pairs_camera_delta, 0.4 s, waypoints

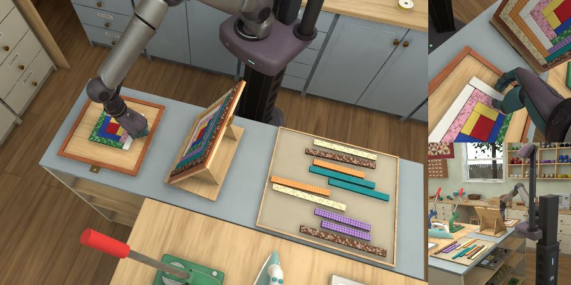R -287 -47 1124, -30 37 88, 92 37 16, 26, tips 15 26 125, 24 67 125, 6 67 125, -10 41 66, -21 39 59. Base. Camera 1894, 1 -45 -89

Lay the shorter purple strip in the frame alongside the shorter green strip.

position x=+33 y=-8 z=-56 rotation rx=-0.4 ry=+2.7 rz=+3.1 grip=-7 thumb thumb_x=+0 thumb_y=+7 thumb_z=-1 index index_x=+0 index_y=-3 index_z=+0 middle middle_x=+0 middle_y=-3 middle_z=+0 ring ring_x=+0 ring_y=+0 ring_z=-1 little little_x=+0 little_y=+0 little_z=-1 | base forward=+0 left=+0 turn_left=+0.0
